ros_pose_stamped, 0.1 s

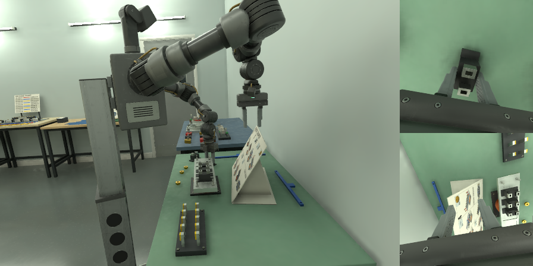R 450 -270 362, 0 0 -100, -94 35 0, 44. L 468 246 35, 1 0 -100, 49 -87 0, 35. Base. Camera -49 -1048 552, 33 92 -23, 94 -35 -6
right_pose: {position: {x: 0.4495, y: -0.2704, z: 0.3620}, orientation: {x: 0.571, y: -0.821, z: 0.002, w: 0.000}}
right_gripper: {position: 0.0444}
left_pose: {position: {x: 0.4675, y: 0.2457, z: 0.0351}, orientation: {x: -0.967, y: -0.255, z: -0.005, w: 0.001}}
left_gripper: {position: 0.0355}
base: {forward: 0.0000, left: 0.0000, turn_left: 0.000}

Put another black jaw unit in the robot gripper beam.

right_pose: {position: {x: 0.4496, y: -0.2704, z: 0.3620}, orientation: {x: 0.571, y: -0.821, z: 0.002, w: 0.000}}
left_pose: {position: {x: 0.4677, y: 0.2457, z: 0.0405}, orientation: {x: -0.967, y: -0.255, z: -0.005, w: 0.001}}
left_gripper: {position: 0.0000}
